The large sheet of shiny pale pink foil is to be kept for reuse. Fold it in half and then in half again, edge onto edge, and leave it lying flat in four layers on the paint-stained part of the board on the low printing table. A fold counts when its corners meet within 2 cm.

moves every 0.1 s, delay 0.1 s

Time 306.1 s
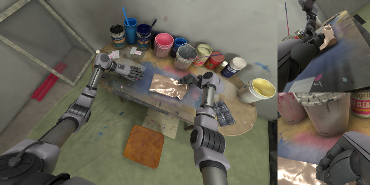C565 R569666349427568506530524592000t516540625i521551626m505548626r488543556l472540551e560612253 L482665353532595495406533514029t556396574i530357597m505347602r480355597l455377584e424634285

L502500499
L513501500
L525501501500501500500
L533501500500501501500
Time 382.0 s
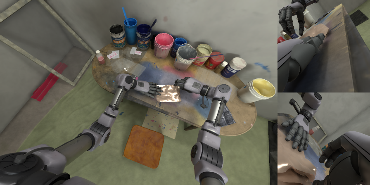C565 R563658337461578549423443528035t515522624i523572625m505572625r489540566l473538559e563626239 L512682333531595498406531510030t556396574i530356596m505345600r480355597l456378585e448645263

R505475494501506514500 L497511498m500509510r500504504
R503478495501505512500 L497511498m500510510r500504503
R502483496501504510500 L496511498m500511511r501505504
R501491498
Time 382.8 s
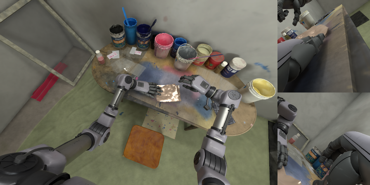C565 R564646335450568555439428533035t515522624i523572625m505572625r489540566l473538559e567630232 L513683333533594498406533510031t556396574i530356596m505345600r480355596l456378585e447645264

R500500499 Li499507507
R500500498 Li499507508m500513514r501505506
Lm500514514
hold
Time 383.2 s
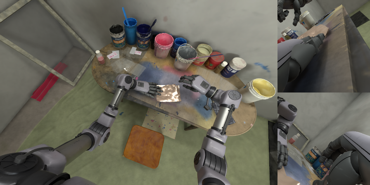C565 R565646335450568555439428533035t515522624i523572625m505572625r489540566l473538559e567630232 L513683333533594498406533510030t556396574i530356596m505345600r480355597l456378585e447645264

hold
Li499507507m500514514
R499501499
Rt501500500i500501500 Lm500514514
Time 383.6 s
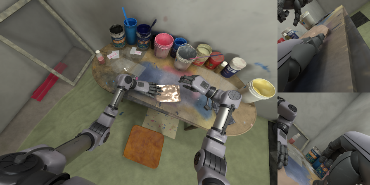C565 R565646335450568555439428533035t515522624i523572625m505572625r489540566l473538559e567630232 L513682333533594498406533510030t556396574i530357597m505346601r480356598l456378585e447645264

Rt521505500i501516501m500508502r500500502 Lm500515514
Rt543529490i504536495m500533503r500502523l500499509 Li499507507
Rt550550474i506557481m500557495r498535551l498512533
Rt531564459i506552475m500567479r493587540l490552543
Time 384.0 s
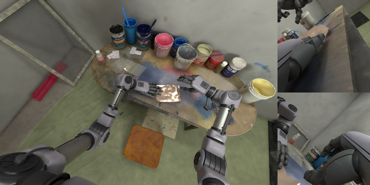C565 R564646335450568555439428533043t547536621i525597624m505592629r489539580l473536565e567630232 L513682333533594498406534510029t556396574i530357597m505346601r480356598l456378585e447645264

Rt497559458i504535477m500549475r491597511l484578521
Rt484537473l485573492
Rt486516489i501506494m500508492r497525485 Lm500515514
Rt494504498m500503496r499510491 Lr501503504
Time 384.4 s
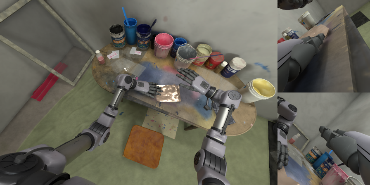C565 R564646335450568555439428533030t558602576i530642599m505651605r481637605l457615592e567630232 L513682333534594498406534510029t556396574i530357597m505346601r480356598l456378585e447645264

R500502498498500499500i500501499r499506493
R500508494494501497500t499501499i500500499 Lr501503503
R500514491490501493500i500499500 Li499506506
R499519488487501491500 Lm500516514
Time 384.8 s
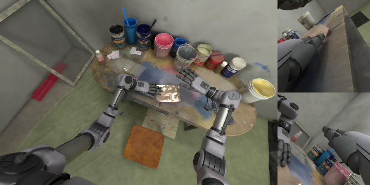C565 R565648333453572551437432537029t556604575i530643597m505653602r480644598l456622586e566631232 L513682333534594498406534510029t556396574i530357597m505346602r480356598l456378585e447645264

R499520488486501489500
R500521488485502489500
R500521488485502489500i500501500 Lr500503503
R499519488485501489500
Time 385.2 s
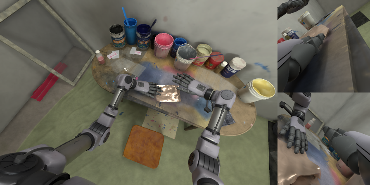C565 R566657328466587536429451551029t555604574i530643597m505653602r480645597l456622586e562633232 L513682333533594498406533510029t556396574i530357597m505346601r480356598l456378585e447645264

R499519489485501489500
R498520491487501491500 Li499505506m500516515r500502502
R496526492490501493500i500501499
R493536495495501497500
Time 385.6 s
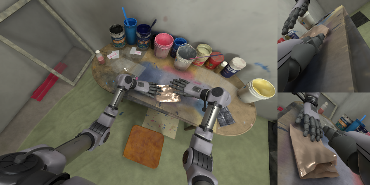C565 R566666324479596518424472559029t555604574i530644597m505653602r480645597l456622586e556633234 L513682333533594497406533510030t556396574i530357597m505346601r480356598l456378585e447645264

R492542497499500500500 Li499506507
R494536498501500501500i500501499 Lm500517516
R497525498
R499513498r500500501
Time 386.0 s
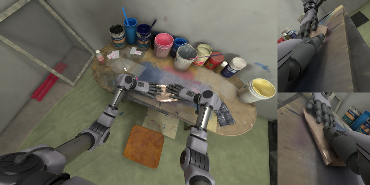C565 R564681323480597516425474560030t555604574i530645595m505654600r480645596l456622586e554634234 L513683333533594497406533510030t556396574i530356597m505346601r480356597l456378585e447645264

Rm500497503 Lm500518517
Ri500499501m500496505r500498503
Rm500495506
Ri500498502m500495507r500497504
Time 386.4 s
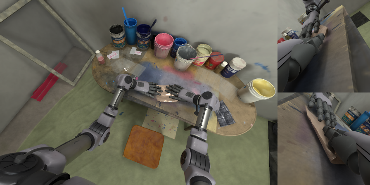C565 R564682323479596518425472560032t556604574i531646594m505656598r480646596l456622585e554634233 L513682333533594497406534510030t556396574i530357597m505346601r480356598l456378585e447645264

R501505497i499496504m500494507 Li499507506
R508506497i499495504m500494508r500496504
R516507497i499495504m500493508 Lm500518517
R523507497t500500501i499495505m500492509 Lm500519517r500501502
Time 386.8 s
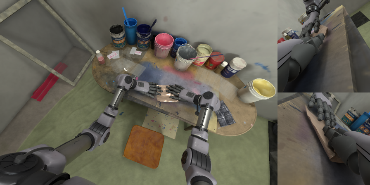C565 R565682323478596519424471559032t556604574i531645594m505657598r480646596l456622585e556634233 L513683333533594497406533510030t556396574i530357597m505346601r480356598l456378585e447645264

R527506496497502498500i499495507m500491510r501496505
R527507495497503498500i499494508m500491510r501496505
R527507494497504498500i499494507m500490511
R525506494r501495505 Li499506507m500520517
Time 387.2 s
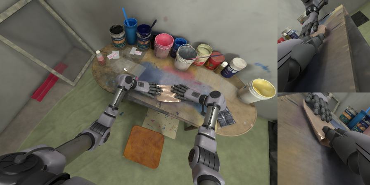C565 R574682324478596519425471559032t556604575i531645595m505656598r480646596l456622585e562630235 L513682333533594498406533510030t556396574i530357597m505346601r480355598l456378585e448645263

R526505493496504498500i499493507m500489512
R525504494496504498500i499493508m500489512 Lm500521518
R525503493496504498500m500489512
R523500493497504498500m500488512r500496504 Lr501502502
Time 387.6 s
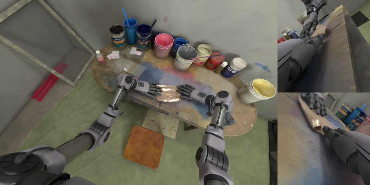C565 R583682323478596519427471561030t556604575i530643596m505654601r480643599l456622585e568626236 L513682333533594497406533510030t556396574i530357597m505346601r480355598l456378585e447645264

R522496493497505498500m500490510
R518492492496505498500t500500499m500491508 Li499506507
R513488492497505498500r500502499
R510486491498505498500i500503497m500494505r500504496
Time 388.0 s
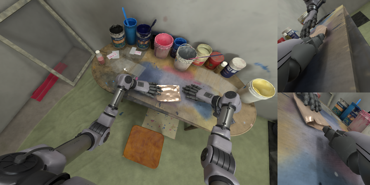C565 R591679321481597518430474566023t555604574i530638603m505647609r480640602l456622585e572624236 L513682333533594497406533510029t556396574i530357598m505346602r480356598l456378585e447645264

R509485489498506498500i501505495m500503497r500504496
R508485487498507498500i501505495m500507493 Li499506506m500521518r500501501
R507485486498507499500m500508492
R505486485498507499500m500506495
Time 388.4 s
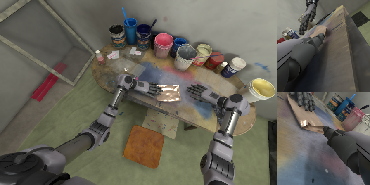C565 R595672317485597517435477573027t555604574i530643598m505648606r480644598l456622585e573629229 L513682333533594497406534510029t556396574i530357598m505347602r480356598l456378585e447645264

R504488487498506499500m500503497 Li499505505
R502494491499504500500m500502498 Lr500501500
hold
hold
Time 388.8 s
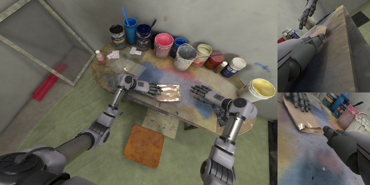C565 R597668313487598517441479578029t556604574i530643597m505653602r480644598l456622585e573633223 L513682333533594497406534510029t556396574i530357597m505347602r480356598l456378585e447645264

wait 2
Lr500501501
R498501498
Lr500500501
hold
Li499504505m500521519
Lr500500501
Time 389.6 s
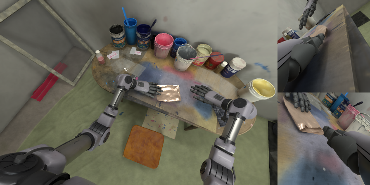C565 R597668313487598517441479578030t556604574i530643597m505654602r480644598l456622585e573633223 L513682333533594498406533510029t556396574i530357597m505346602r480356598l456378585e447645264

R497502503
R491504515502499501500 Li499505505
R484506528504498503500 Lr500499499
R479508537505497504500 Li499505504m500522519r500499498
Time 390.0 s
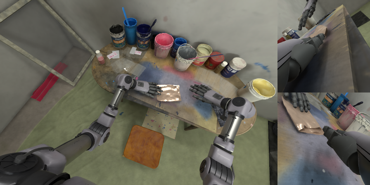C565 R596669316486597518441478577030t556604574i530643597m505654602r480644598l456622585e572632226 L513682333533594498406534509030t556396574i530357597m505346602r480355598l456378585e447645264

R476511541506497505500
R473513540506498505500 Li499504504r500499498
R473514535506499504500 Lr500499498
R479511527505499503500 Lm500522518
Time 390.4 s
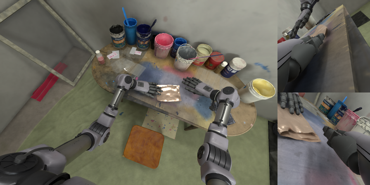C565 R586673333479595524439468573030t556604574i530643597m505654602r480644598l456622585e569623240 L513682333534594498406534510029t556396574i530358597m505346602r480356598l456378585e447645264

R485509520504500503500
R491505511 Lm500523518r500499497
R495503503 Li499503504m500522518r500499497
R498503498500500500500 Lr500499496
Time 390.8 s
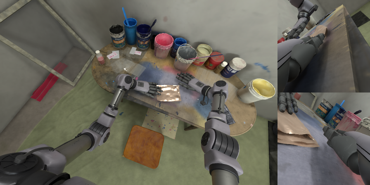C565 R579676343475592530441461570030t556604574i530643597m505654602r480644598l456622585e569610250 L513682333534594498406534510029t556396574i530358598m505347602r480356599l456378585e447645263

hold
Lr500497494
Lr500499500
Lr500502504
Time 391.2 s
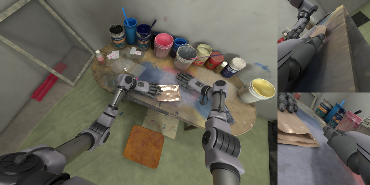C565 R579676343475592530441461570030t556604574i530643597m505654602r480644598l456622585e569608251 L513682333533594497406533510029t556396574i530357597m505346601r480355595l456378585e447645264

Lr500502504
R498500496500499500500 Lm500522519
R495497490499498499500 Li499503503
R492495483498497498500
